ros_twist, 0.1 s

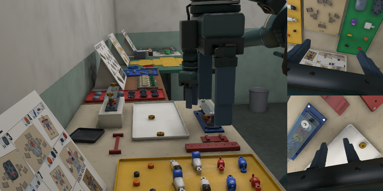R 365 -257 113, 0 0 -100, 54 84 0, 38. L 426 376 305, 0 0 -100, 0 100 0, 110. Base. Camera 514 790 429, 2 -97 -26, -100 -1 -4

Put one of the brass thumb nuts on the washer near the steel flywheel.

right_twist: {linear: {x: 0.112, y: 0.042, z: -0.002}, angular: {x: -0.02, y: 0.06, z: -0.73}}
right_gripper: {position: 0.038}
left_twist: {linear: {x: 0.000, y: 0.000, z: 0.000}, angular: {x: 0.00, y: 0.00, z: 0.00}}
left_gripper: {position: 0.110}
cmd_vel: {linear: {x: 0.000, y: 0.000}, angular: {z: 0.00}}
